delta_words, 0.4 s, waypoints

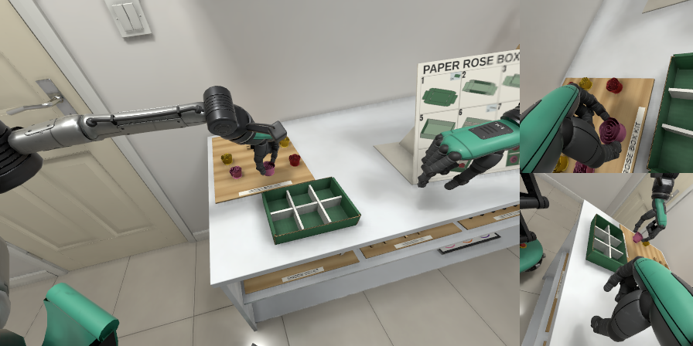R 340 315 270, -14 99 1, -99 -14 8, 25, tips 14 19 125, 15 75 125, 7 43 74, -10 40 66, -22 40 59. L -10 325 384, 0 100 1, -55 1 -83, 22, tips 15 -21 124, 15 -71 125, 7 -45 63, -10 -42 56, -22 -42 51. Base. Head 23 29. Camera 1191, -7 68 73, 100 10 0

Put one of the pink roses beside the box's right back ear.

R right 0 open 1t500500500i500500500m499500500r500500500l500500500 L right 61 up 7 near 60 tipnear 1 close 15t501489498i501511498m500500500r499498499l501501501 B500500500
